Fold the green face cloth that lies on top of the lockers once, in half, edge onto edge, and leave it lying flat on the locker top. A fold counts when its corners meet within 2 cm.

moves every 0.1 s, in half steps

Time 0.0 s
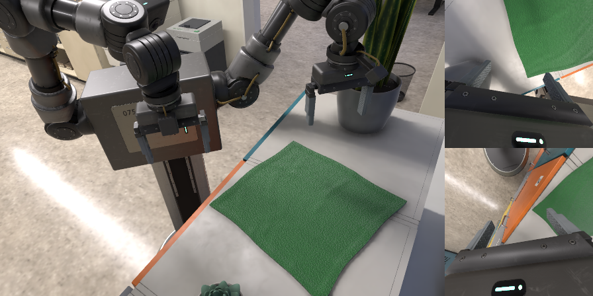C540 R464607371500600500599500516110e399531405 L551606391500600500401500484110e553538456

hold
R500506500 L500504500
R500518500e500518500 L500518500e500518500
R500536500e500536500 L500536500e500536500
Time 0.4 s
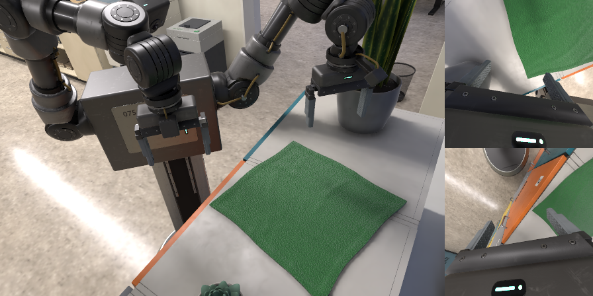C540 R464608371500600500599500516110e399532405 L551608391500600500401500484110e553539456

R500552500e499548498 L500552500e503550500
R500554500e500548497 L500554500e507550500
R498550501e500546497 L500552500e504548499
R498544501e500544500 L498546501e500546500
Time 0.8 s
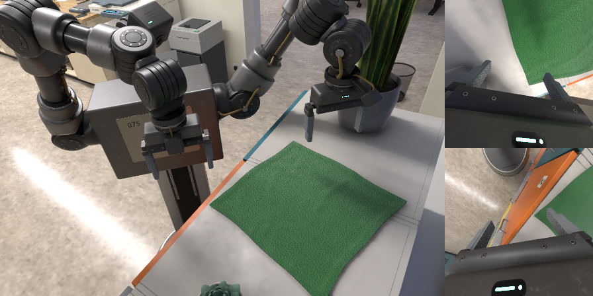C540 R464620371500600500599500516110e399541404 L551620391500600500401500484110e554549456

R500540500e500544503 L498538501e496542501
R499526498e499538506 L498524501e490534500
hold
hold
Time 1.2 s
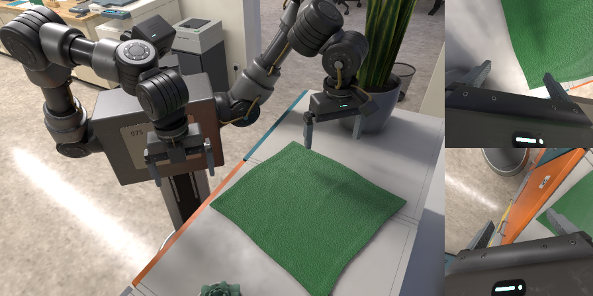C540 R464624371500600500599500516110e399549405 L551624391500600500401500484110e553556456

hold
hold
hold
R503502498504508499460 L495502503498506501460
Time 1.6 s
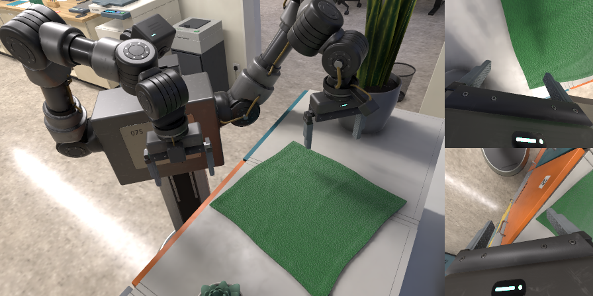C540 R464624371500600500599500516110e399548405 L551624391500600500401500484110e553556456

R509502496508516497460 L490502507498514501460
R516502491514524495460 L485502513496524501460
R521500488517530493500 L478500518496528501460
R524500486520534493460 L475500520496532501460
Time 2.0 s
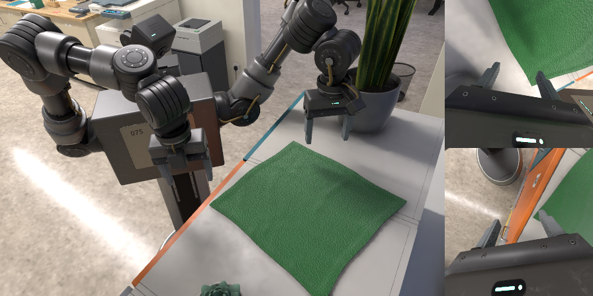C540 R468624369504599510600496498073e399551398 L548624394499600497400499500069e554557460

R525500487517534493460 L473500521496532501460
R525502487517534493460 L474502523494532502468
R527502486519534492500 L474502526495530503500
R527502486520536493500 L474502523497530502500
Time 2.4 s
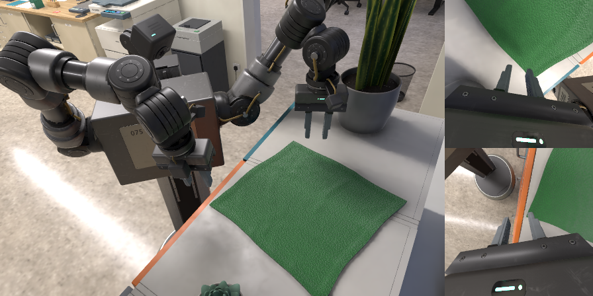C540 R472624367511598519597493477038e399556388 L543624398498600494402499520030e556559466

R527504486520536493500 L473504521497532502500
R524506486518534495500 L475508520496532501500
R522508487517534493500 L476510522494532502500
R522512490517534493500 L478512520494532502500
